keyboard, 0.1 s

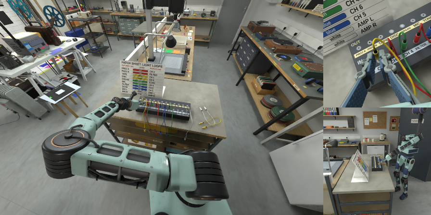R -158 632 593, 35 65 68, 89 0 -46, 10. Base. Camera 1589, 0 76 65, 100 0 0

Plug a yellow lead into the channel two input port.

> f2 i1 l1 x10
